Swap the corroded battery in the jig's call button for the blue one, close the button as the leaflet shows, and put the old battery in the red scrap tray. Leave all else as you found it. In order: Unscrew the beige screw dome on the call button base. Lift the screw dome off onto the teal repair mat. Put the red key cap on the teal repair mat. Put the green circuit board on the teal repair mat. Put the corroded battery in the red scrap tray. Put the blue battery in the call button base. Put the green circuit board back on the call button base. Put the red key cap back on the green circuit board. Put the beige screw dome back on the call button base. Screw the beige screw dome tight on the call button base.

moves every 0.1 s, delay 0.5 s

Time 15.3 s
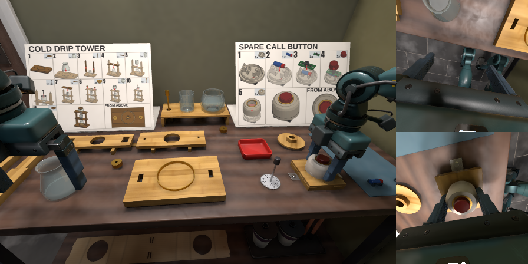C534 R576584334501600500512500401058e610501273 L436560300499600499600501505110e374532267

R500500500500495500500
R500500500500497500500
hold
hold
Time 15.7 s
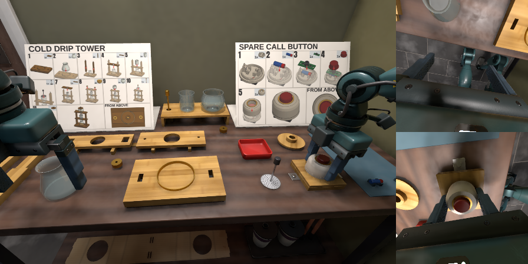C534 R576584333500600501521500402058e610501272 L436560300499600499600501505110e374532267

R500500499500497500500
R500500499500495500500
R500500499500492500500
R501500500500490500500
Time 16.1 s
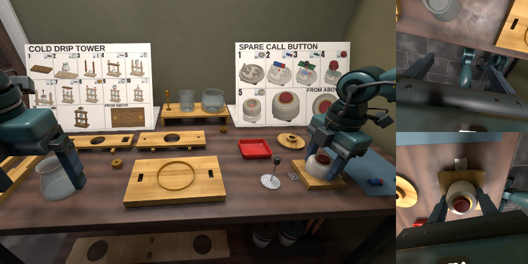C534 R576584334500600501525500403058e611502273 L436560300499600499600501505110e374532267

R500500500500489500500
R500500500500488500500
R500500500500488500500
R500500500500489500500
R500500500500491500500
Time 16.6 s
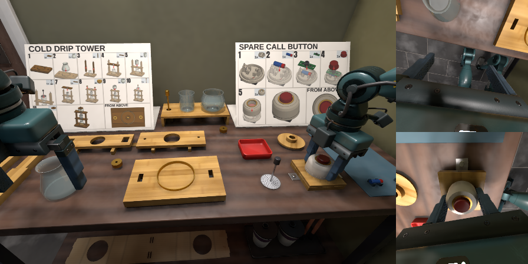C534 R576584334500600501530501405058e611502272 L436560300499600499600501505110e374532267

R500500500500493500500
hold
R500501500500498500500
hold
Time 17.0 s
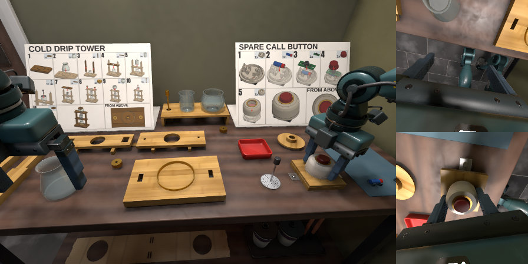C534 R576584334500600501543501410058e612503272 L436560300499600499600501505110e374532267

hold
R500500500500497500500
R500500500500494500500
R500500500500491500500
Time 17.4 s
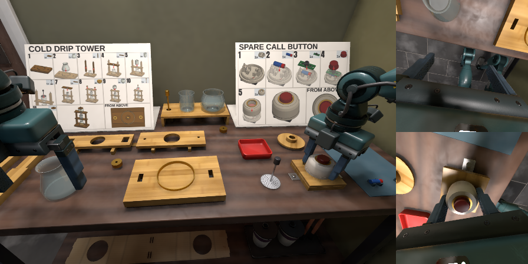C534 R576584334500600501550500413058e612503273 L436560300499600499600501505110e374532267

R500500500500489500500
R500500499500487500500
R500500499500486500500
R500500499500485500500
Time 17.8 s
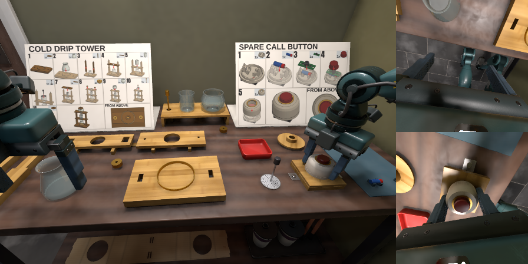C534 R576584334500600501553500415058e612504273 L436560300499600499600501505110e374532267

R500501499500486500500
R500501500500488500500
R500501500500492500500
R501501500500495500500
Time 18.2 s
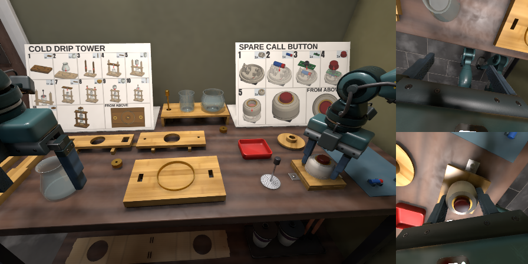C534 R576584334500600501565501424059e613504272 L436560300499600499600501505110e374532267

hold
hold
R500501500500497500500
R500500500500494500500
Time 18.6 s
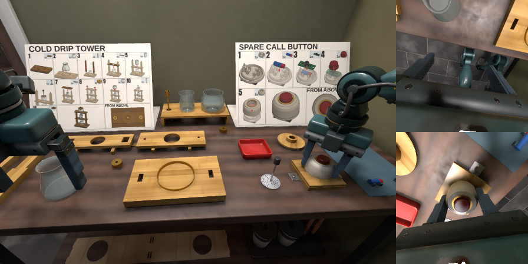C534 R576584334500600501576501435058e613505272 L436560300499600499600501505110e374532267

R501500500500490500500
R501500500500487500500
R501500500500484500500
R500500500500483500500
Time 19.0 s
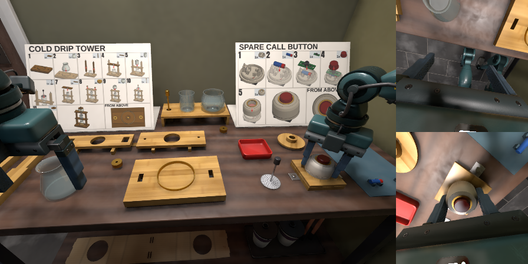C534 R576584334500600501577501437058e613505272 L436560300499600499600501505110e374532267

R500501500500484500500
R500501500500485500500
R501501500500487500500
R501501500500491500500
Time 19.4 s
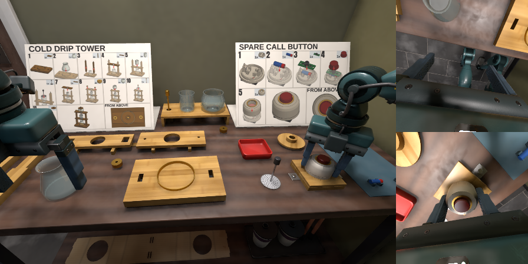C534 R576584334500600501586501449059e614506272 L436560300499600499600501505110e374532267

hold
hold
hold
hold
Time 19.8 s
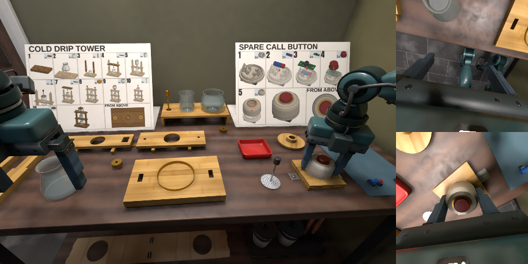C534 R576584334500600501594501466058e614507272 L436560300499600499600501505110e374532267

R501500500500501499500
R501500500500502500500
R501499500
hold
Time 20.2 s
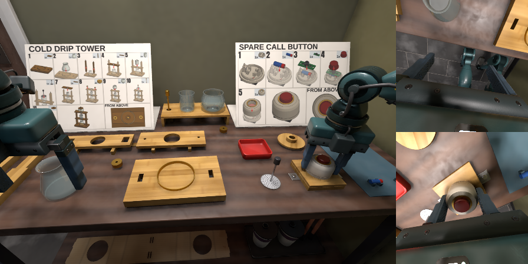C534 R576584334499600501595501470058e615507272 L436560300499600499600501505110e374532267

R500498500
hold
R500497500
hold
hold
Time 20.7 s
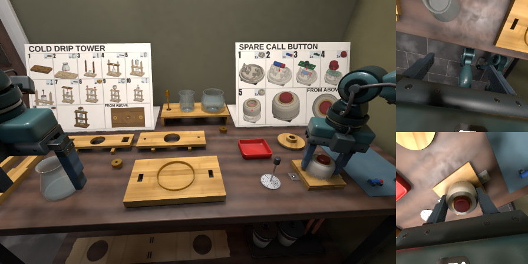C534 R576584334499600501595501469058e615507272 L436560300499600499600501505110e374532267

hold
R500501500500501499500
hold
R500502500500500500500
R500503500500498500500
